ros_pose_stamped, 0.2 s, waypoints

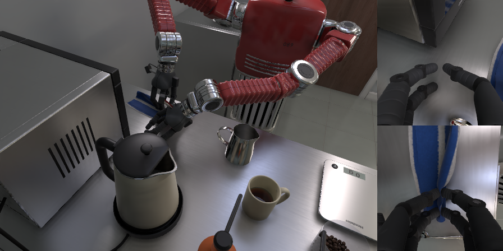R 578 -276 29, 17 -2 -98, -98 13 -17, 0, tips 18 -6 147, 18 8 147, -18 7 147, -18 -7 148. L 707 -238 27, 32 -66 -68, -92 -40 -4, 7, tips 18 11 146, 18 -12 146, -18 -11 147, -18 75 146. Camera 1174 105 609, -66 -30 -69, -45 89 4
right_pose: {position: {x: 0.5776, y: -0.2757, z: 0.0287}, orientation: {x: -0.655, y: 0.751, z: -0.065, w: 0.058}}
right_gripper: {position: 0.0000}
right_thumb: {thumb_x: 0.0184, thumb_y: -0.0063, thumb_z: 0.1472}
right_index: {index_x: 0.0184, index_y: 0.0083, index_z: 0.1475}
right_middle: {middle_x: -0.0184, middle_y: 0.0072, middle_z: 0.1474}
right_ring: {ring_x: -0.0184, ring_y: -0.0070, ring_z: 0.1477}
left_pose: {position: {x: 0.7065, y: -0.2381, z: 0.0273}, orientation: {x: 0.764, y: -0.508, z: 0.343, w: 0.204}}
left_gripper: {position: 0.0068}
left_thumb: {thumb_x: 0.0184, thumb_y: 0.0111, thumb_z: 0.1465}
left_index: {index_x: 0.0184, index_y: -0.0116, index_z: 0.1465}
left_middle: {middle_x: -0.0184, middle_y: -0.0111, middle_z: 0.1466}
left_ring: {ring_x: -0.0184, ring_y: 0.0752, ring_z: 0.1464}

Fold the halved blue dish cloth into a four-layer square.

right_pose: {position: {x: 0.5780, y: -0.2763, z: 0.0289}, orientation: {x: -0.655, y: 0.751, z: -0.065, w: 0.058}}
right_thumb: {thumb_x: 0.0185, thumb_y: 0.0301, thumb_z: 0.1205}
right_index: {index_x: 0.0184, index_y: -0.0404, index_z: 0.1058}
right_middle: {middle_x: -0.0184, middle_y: -0.0402, middle_z: 0.1066}
right_ring: {ring_x: -0.0184, ring_y: 0.0411, ring_z: 0.1060}
left_pose: {position: {x: 0.7071, y: -0.2385, z: 0.0251}, orientation: {x: 0.763, y: -0.509, z: 0.344, w: 0.200}}
left_gripper: {position: 0.0065}
left_thumb: {thumb_x: 0.0184, thumb_y: 0.0111, thumb_z: 0.1464}
left_index: {index_x: 0.0184, index_y: -0.0122, index_z: 0.1464}
left_middle: {middle_x: -0.0184, middle_y: -0.0119, middle_z: 0.1462}
left_ring: {ring_x: -0.0184, ring_y: 0.0667, ring_z: 0.1504}
